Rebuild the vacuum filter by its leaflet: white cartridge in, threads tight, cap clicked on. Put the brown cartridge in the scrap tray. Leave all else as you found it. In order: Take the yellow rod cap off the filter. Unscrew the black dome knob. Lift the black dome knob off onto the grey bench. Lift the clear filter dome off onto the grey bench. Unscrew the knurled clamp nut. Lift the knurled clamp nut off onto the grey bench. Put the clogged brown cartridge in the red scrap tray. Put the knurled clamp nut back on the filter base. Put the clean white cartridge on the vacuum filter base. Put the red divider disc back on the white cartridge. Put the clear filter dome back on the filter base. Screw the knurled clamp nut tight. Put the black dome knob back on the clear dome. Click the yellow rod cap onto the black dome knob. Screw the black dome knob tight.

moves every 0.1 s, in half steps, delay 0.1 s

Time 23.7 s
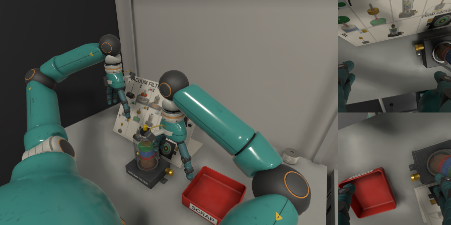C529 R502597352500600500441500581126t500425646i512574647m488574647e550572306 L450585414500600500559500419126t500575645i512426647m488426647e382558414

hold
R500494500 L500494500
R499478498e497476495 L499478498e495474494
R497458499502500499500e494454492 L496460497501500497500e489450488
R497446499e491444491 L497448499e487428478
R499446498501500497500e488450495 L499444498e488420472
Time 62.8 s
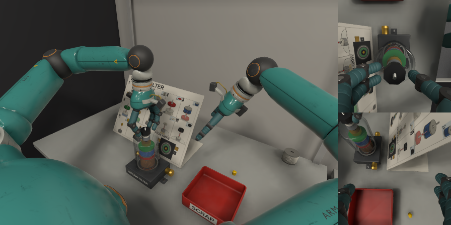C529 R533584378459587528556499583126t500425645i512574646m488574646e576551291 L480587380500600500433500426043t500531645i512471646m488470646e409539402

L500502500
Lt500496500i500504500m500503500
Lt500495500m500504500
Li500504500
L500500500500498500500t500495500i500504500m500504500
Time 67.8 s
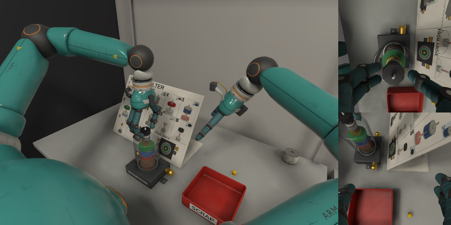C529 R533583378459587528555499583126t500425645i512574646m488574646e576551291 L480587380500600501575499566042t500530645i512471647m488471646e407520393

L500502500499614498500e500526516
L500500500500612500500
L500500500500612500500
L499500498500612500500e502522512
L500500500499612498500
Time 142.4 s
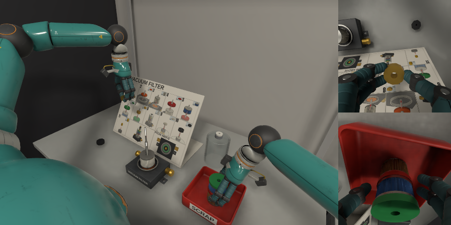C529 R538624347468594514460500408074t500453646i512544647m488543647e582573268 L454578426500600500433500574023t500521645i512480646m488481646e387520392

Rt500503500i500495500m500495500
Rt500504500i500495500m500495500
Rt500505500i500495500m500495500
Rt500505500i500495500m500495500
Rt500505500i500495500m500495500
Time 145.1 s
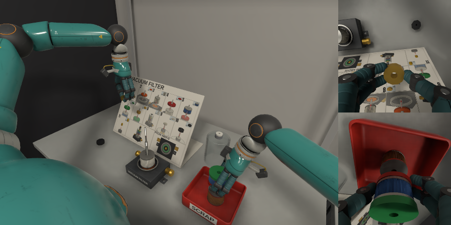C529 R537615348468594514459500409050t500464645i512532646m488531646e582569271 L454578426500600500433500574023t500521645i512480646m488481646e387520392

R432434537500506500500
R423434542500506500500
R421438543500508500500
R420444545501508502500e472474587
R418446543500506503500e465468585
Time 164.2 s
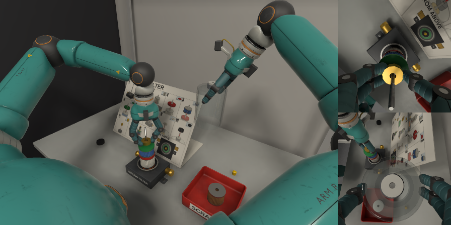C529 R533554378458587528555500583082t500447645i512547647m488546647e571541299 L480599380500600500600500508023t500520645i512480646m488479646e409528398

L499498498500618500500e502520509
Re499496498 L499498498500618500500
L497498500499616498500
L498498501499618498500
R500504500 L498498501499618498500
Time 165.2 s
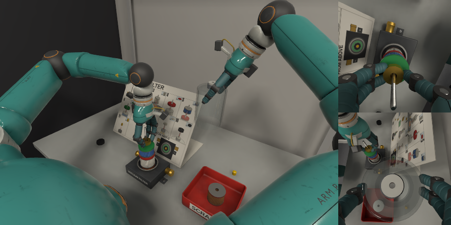C529 R533554377458586528555500583082t500447645i512547647m488546647e571541298 L479599379500600500447500415023t500521645i512481646m488479646e409540403

L501498504499618498500
L501498504499610498500
L501498504500568500500
L503498503500524500500
hold
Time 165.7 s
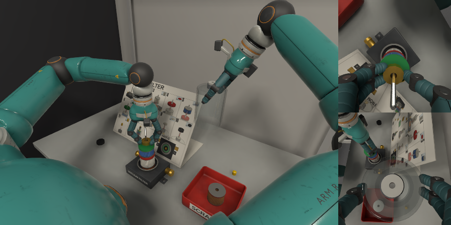C529 R533554378458587528555500583082t500447645i512547646m488546647e571541298 L479599380500600500401500484023t500521645i512481646m488479646e409545404

hold
L503498503500496500500t500484494i500510496m500511496
L503498503500492500500t500494498i500504499m500504499e500490497
L503498503501482502500t500501500i500499500m500499500
L501498502503466500500t500502500i500498500m500498500
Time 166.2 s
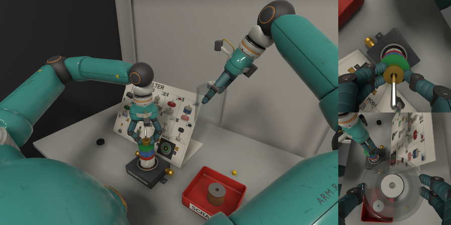C529 R533554378458587528555500583082t500447645i512547647m488546647e571541298 L479599380500600499402500482025t500522646i512481646m488479646e409545404

L501498502500432500500t500502500i500496500m500496500
L500500500500400500500t500503500i500495500m500495500
L502500499501386502500t500505499i500494500e498478494
L500500497501384502500t500505499m500497500
L502500499500382500500e496476493
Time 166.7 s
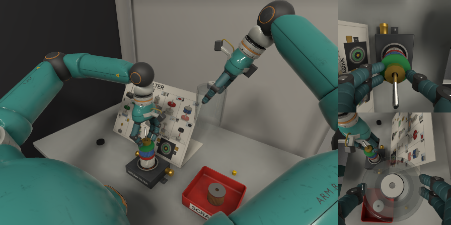C529 R533554378458587528555500583082t500447645i512547647m488546647e571541298 L480599380500600500444500417036t500527645i512475646m488474646e409542403

L502500499500382500500t500501500
L500498500500384500500
L500500500500384500500e499480493
L500500500500382500500
L500500500501382502500e499476490
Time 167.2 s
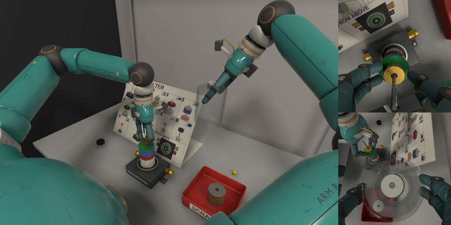C529 R533554378458587528555500583082t500447645i512547646m488546647e571541298 L480599380500600500538500408039t500529645i512473646m488473646e408536401

L500502500500382503500
L503498500500384500500e501476489
L501500502500384500500
L498500501501384502500
L498498501501382502500e503472485
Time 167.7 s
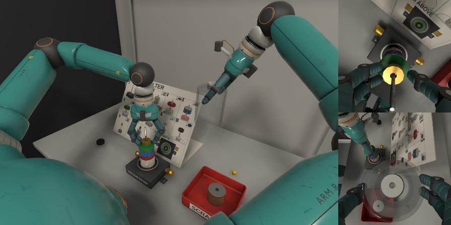C529 R533554378458587528555500583082t500447645i512547647m488546647e571541298 L480599380500600500600500503039t500529645i512473646m488473646e408530399

L500500500501382502500
L500500500500382500500
L498500501500384500500e498474486
L497500503501384502500
L500498500501384502500
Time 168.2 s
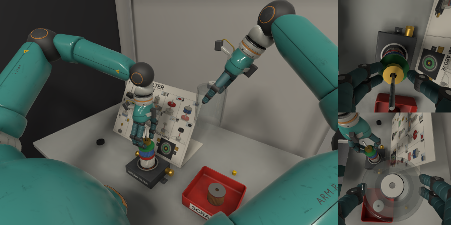C529 R533554378458587528555500583082t500447645i512547647m488546647e571541298 L480599381500600500543500590039t500529645i512473646m488473646e409523395

L499500498500382500500e504472480
L497500500501382502500
L499500498501382502500
L499502498500390500500
L500500500500432500500
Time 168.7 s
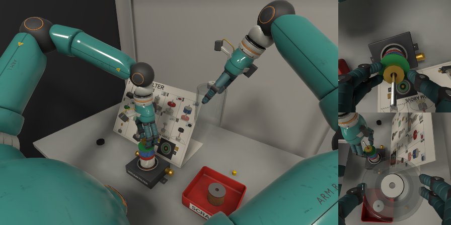C529 R533554378458587528555500583082t500447645i512547647m488546647e571541298 L480599380500600501439499579039t500529645i512473646m488473646e410516390

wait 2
L500500500500500500500
hold
Lt500497500i500504500m500504500
Lt500496500m500505500
L500500500500502500500t500496500i500504500
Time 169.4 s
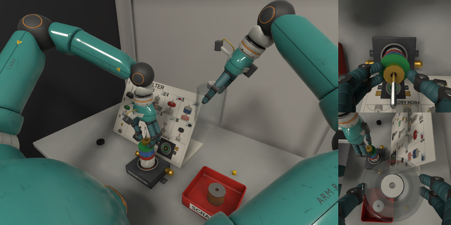C529 R533554378458587528555500583082t500447645i512547647m488546647e571541298 L480599380500600500424500565036t500528645i512474646m488474646e411514388

Lt500496500i500504500m500505500
L500500500500502500500t500496500i500504500m500505500
L500500500500504500500t500496500i500504500
L500498500500506500500t500501500i500504500m500499500
L498500501500512500500t500497499i500502499m500503499
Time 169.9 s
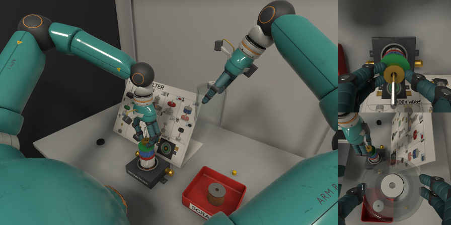C529 R533554378458587528555500583082t500447645i512547646m488546647e571541298 L480599380500600500426500567027t500524645i512479647m488480647e411514388

L498500501500524500500t500489496i500508497m500509497
L500500500500562500500t500481493i500513495m500515495e496510508
L500500500499598498500t500486495i500512496m500511496
L500498500499614498500t500486495i500512496m500511496
L500498500500618500500
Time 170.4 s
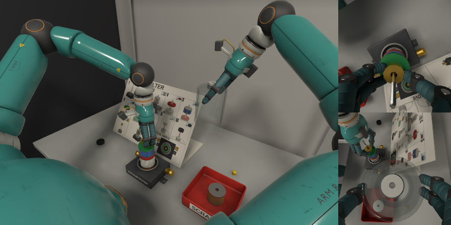C529 R533554378458587528555500583082t500447645i512547647m488546647e571541298 L480599380500600500473500596023t500521644i512479646m488481646e410517391

L500500500500618500500t500485495i500514496m500512496e496524517
L500498500499618498500t500483493i500516495m500514495
L500498500499618498500t500482493m500515495
L498500501499618498500i500517494e498522513
L500498500500618497500
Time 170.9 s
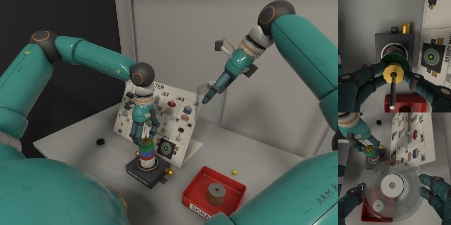C529 R533554378458587528555500583082t500447645i512547647m488546647e571541298 L480599380500600500574500568023t500521644i512479646m488481646e409525396

L501498502502618499500
L500498503500618500500
L501498502499618498500e501520510
L501498502499618498500
L501498502500618497500
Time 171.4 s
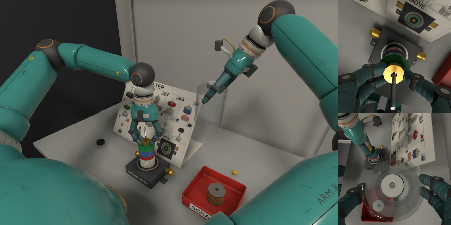C529 R533554377458586528555500583082t500447645i512547647m488546647e571541298 L480599380500600499593500464023t500521645i512480646m488482646e409531399

L501498502500618497500e499520508
L501498502500618497500
L501498502499618498500
L503498503499616498500e502516506
L503498500499618498500
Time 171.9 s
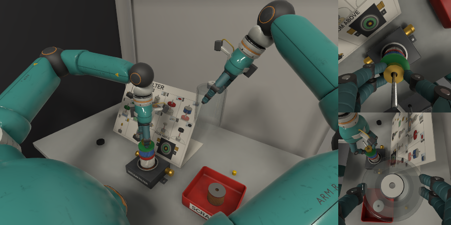C529 R533554378458587528555500583082t500447645i512547646m488546647e571541298 L479599380500600500521500402023t500521645i512480646m488482646e408538402

L503498500500618497500
L503498500500618497500
L503498500499618498500e505514503
L503498500500618500500
L503498500500610500500
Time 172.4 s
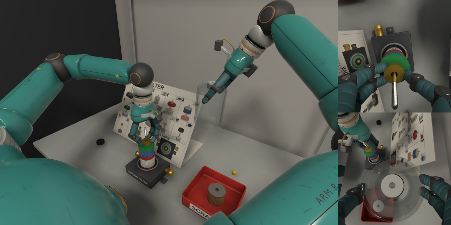C529 R533554378458587528555500583082t500447645i512547647m488546647e571541298 L479599380500600500423500437023t500521645i512480646m488482646e409543403

L502498499499568498500
L502498499499526498500
hold
hold
L502498499500498500500t500485495i500512496m500510496
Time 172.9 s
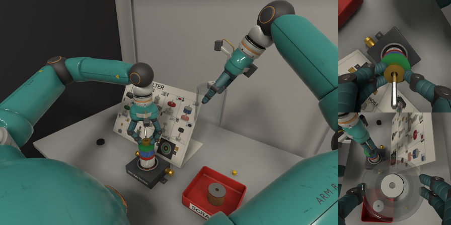C529 R533554378458587528555500583082t500447645i512547646m488546647e571541298 L479599380500600500401500485023t500521645i512480646m488482646e409546404

L502498499500494500500t500495499i500504499m500503499
L502498499500484500500t500501500i500499500m500499500
L500498497500468500500t500502500i500498500m500498500
L500498497501432502500t500503500i500496500m500497500e500480494
L500500497501400502500t500503500i500495500m500496500
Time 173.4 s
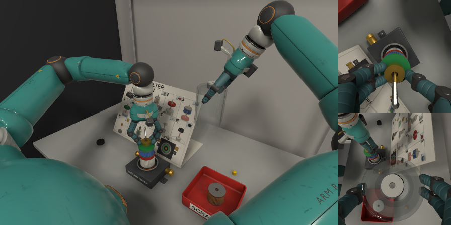C529 R533554378458587528555500583082t500447645i512547646m488546647e571541298 L479599380500600500406500466028t500525646i512479646m488480647e409545404

L502500499500386500500t500505500i500495500m500492500
L500500500500382500500t500503500e498482494
L500500500500382500500i500498500m500496500
L500500500500382500500e498474491
L500502500498382501500
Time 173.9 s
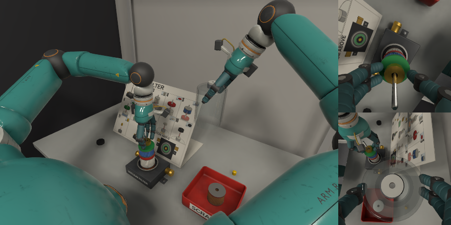C529 R533554378458586528555500583082t500447645i512547646m488546647e571541298 L480599380500600500485500401038t500529646i512473646m488472647e409539402

L500498500501382502500
L501498502501382502500
L500500500500384500500e499478490
L501500502500382500500
L501500502501382502500
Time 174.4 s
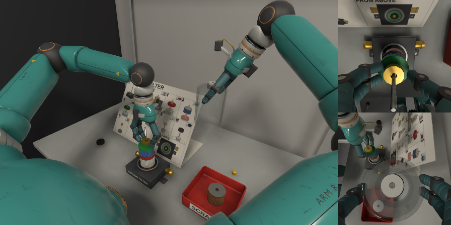C529 R533555378458587528555500583082t500447645i512547647m488546647e571541298 L480599380500600500582500442039t500529646i512473646m488472647e408534400

L500500500501382502500e504472486
L500500500500382500500
L500500500500382500500
L498502501500384503500
L498500501501384502500e503472485
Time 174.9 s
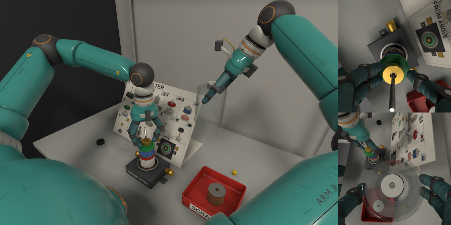C529 R533554378458587528555500583082t500447645i512547647m488546647e571541298 L480599380500600500588500547039t500529646i512473646m488472647e408528397

L498500501501382502500
L499498498500382500500
L498500501500382500500e503474482
L498500501501382502500
L499500498501382502500
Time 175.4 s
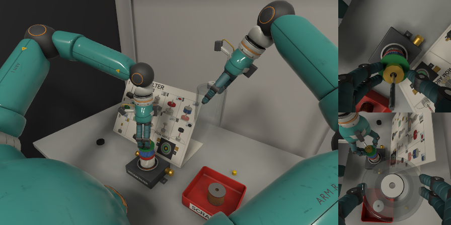C529 R533554378458587528555500583082t500447645i512547647m488546647e571541298 L480599381500600500498500600039t500529646i512473646m488472647e409521393

L499498498501382502500
L499500498501390502500
L498500501500432500500
L500500500500476500500
hold
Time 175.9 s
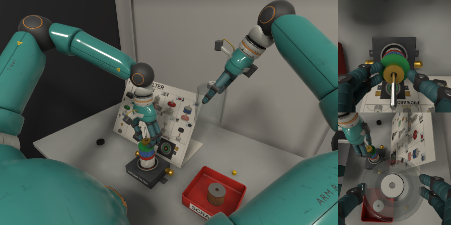C529 R533554378458587528555500583082t500447645i512547646m488546647e571541298 L479599380500600500423500564039t500529646i512473646m488472647e410515388

hold
Lt500496500i500504500m500504500
L500500500500502500500t500495500m500505500
Lt500495500i500505500m500505500
L500500500500502500500t500495500i500505500m500505500
L500500500500504500500t500495500m500505500
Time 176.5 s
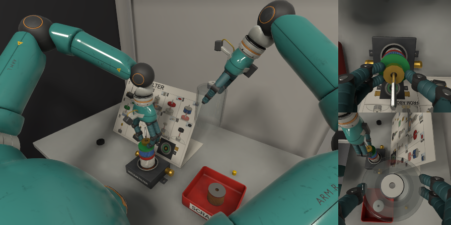C529 R533554378458587528555500583082t500447645i512547646m488546647e571541298 L480599380500600500423499564031t500524646i512477646m488476647e411515388

L500500500500506500500t500495500i500499500m500505500e500496497
L500500500500512500500t500500499i500499500m500505500
L500500500500526500500t500495498i500505499m500503499
L500500500499562498500t500487495i500511497m500509496
L500500500499598498500
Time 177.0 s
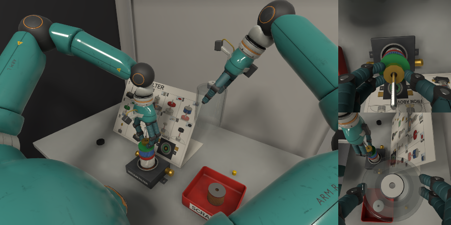C529 R533554378458587528555500583082t500447645i512547646m488546647e571541298 L480599380500600501431499573026t500522645i512477647m488481647e411515389

L500500500499614498500t500485495i500511497m500510497
L500500500500616500500t500484494i500513496m500512496e496522517
L500498500500618500500t500482493i500515495m500513495
L500498500499618498500t500481492i500517494m500516494
L500500500499618498500t500480492
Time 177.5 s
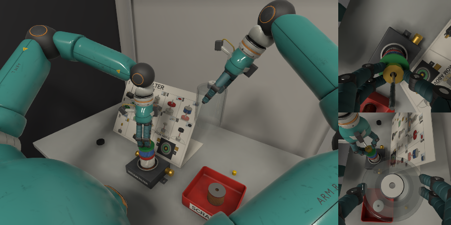C529 R533554378458586528555500583082t500447645i512547646m488546647e571541298 L480599380500600500525500597023t500520645i512478647m488481646e409522394

L500498500499618498500e498522513
L500498500500618500500i500517494m500516494
L500498500502618499500
L498498501500620497500e498520510
L498498501499620498500
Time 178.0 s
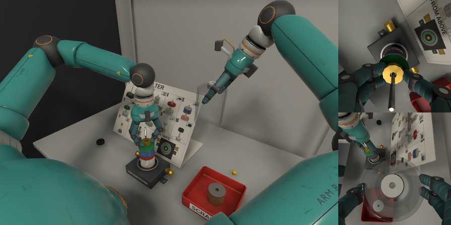C529 R533554377458587528555500583082t500447645i512547646m488546647e571541298 L480599380500600500598500521023t500519645i512478646m488481646e409529398

L500498503500618500500
L500498503499618498500e498520510
L500498503499618498500
L501498502500618497500
L501498502500618497500e501518507
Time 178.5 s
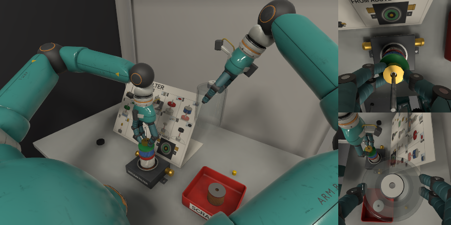C529 R533554377458586528555499583082t500447645i512547646m488546647e571540298 L480599379500600499562500422023t500520645i512479646m488481646e408535401

L501498502500618500500
L501498502500620500500
L503498503499620498500e498518507
L501498502500618497500
L501498502500618497500
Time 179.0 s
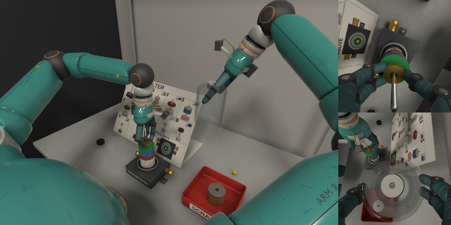C529 R533554378458587528555500583082t500447645i512547646m488546647e571541298 L479599380499600499457499410022t500520645i512479646m488482646e409541403

L503498500499620498500e502520506
L503498500500610500500
L503498500500570500500
hold
hold
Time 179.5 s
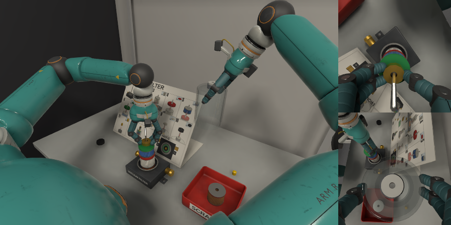C529 R533554378458587528555500583082t500447645i512547647m488546647e571541298 L479600380499600500402499480022t500520645i512479646m488482646e409546404

hold
Lt500489496i500508497m500508497
L502498499502494499500t500501500i500501500m500501500
L502498499502482499500t500502500i500499500m500498500
L502498499500466500500t500502500i500497500m500497500
L502498499498432501500t500502500i500496500m500496500e499484496
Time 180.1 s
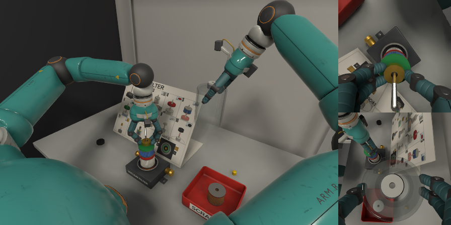C529 R533554378458587528555500583082t500447645i512547647m488546647e571541298 L479599380500600500402500481025t500522646i512479646m488481646e409545404

L500500497500400500500t500505500i500494500m500493500
L502500499500386500500t500505499i500496500
L502502499500384500500t500504499e498480494
L500500500501382502500t500501500
L500500500501380502500
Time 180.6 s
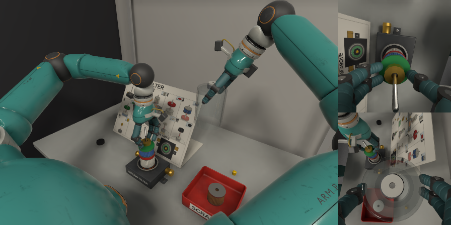C529 R533554378458587528555500583082t500447645i512547647m488546647e571541298 L480599380500600500454500411038t500529645i512473647m488474647e409541403

L500500500500382500500e499478493
L500500500500382500500
L500498500500382500500
L501498502500382500500e499476490
L501500502500382500500
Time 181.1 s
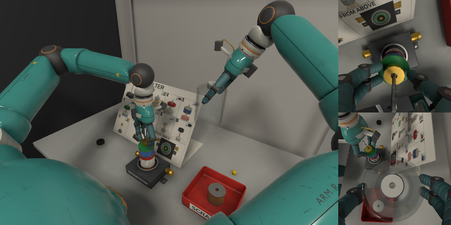C529 R533554378458587528555500583082t500447645i512547646m488546647e571541298 L480599380500600500550500413038t500528646i512473646m488473647e408536401

L502500499501382502500
L500504500500382503500e502480490
L500498503500382500500
L498498501500380500500
L500498500501382502500e501472486
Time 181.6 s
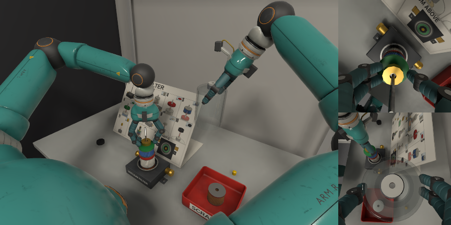C529 R533555378458587528555500583082t500447645i512547647m488546647e571542298 L480600380500600500599500517038t500528646i512473646m488473647e408530398

L500502500500384503500
L500500500501382502500
L498500501501382502500e501472483
L497500500500382500500
L497500500500382500500
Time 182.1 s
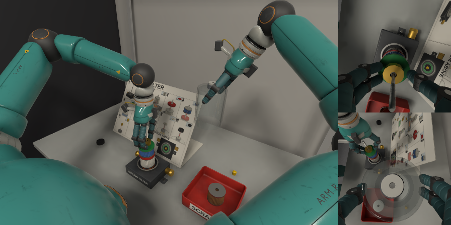C529 R533554378458587528555500583082t500447645i512547647m488546647e571541298 L480599380500600500529500596038t500528646i512473646m488473647e409523394

L497500500501382502500
L499500498501382502500e509468477
L500500500501390502500
L500498500500432500500
L500500500500474500500
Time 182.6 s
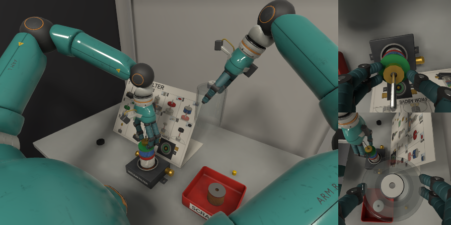C529 R533554378458586528555500583082t500447645i512547646m488546647e571541298 L480599380500600501429500570038t500528646i512473646m488473647e410515389

hold
hold
L499500498500502500500t500495500i500504500m500504500
Li500505500m500505500
L500500500500502500500t500495500
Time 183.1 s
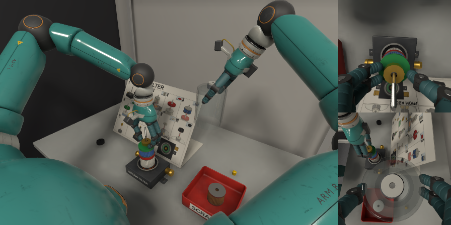C529 R533554378458587528555500583082t500447645i512547647m488546647e571541298 L480599380500600500422500562037t500528646i512473646m488473646e411514388

L500500500500504500500t500495500i500505500m500505500
Lt500495500i500505500m500505500
L500500500500504500500t500497500i500505500m500505500
L500500500500512500500t500495498i500503499m500503499
L500500500500526500500t500487495i500508497m500509497
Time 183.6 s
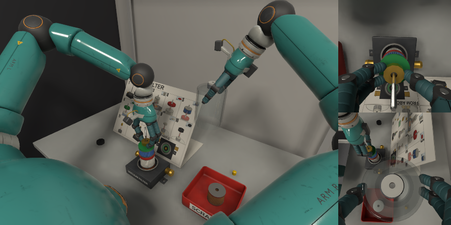C529 R533554378458587528555500583082t500447645i512547647m488546647e571541298 L480599380500600501423500564026t500522646i512479647m488479647e411515389

L498500501500562500500t500479491i500514494m500514494
L501500502499598498500t500478490i500515494m500516494
L501500502499614498500i500516494m500517494e494526518
L503498500499618498500t500479491
L502498499500620500500
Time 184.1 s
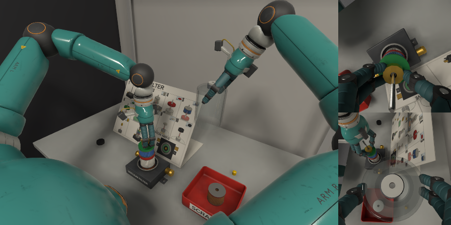C529 R533554378458587528555500583082t500447645i512547646m488546647e571541298 L480599380500600500479500598023t500520645i512480646m488480646e409520392

L502498499500618500500e497522515
L502498499499618498500
L500498500499618498500
L500498500499618498500e499522511
L500498500500620497500
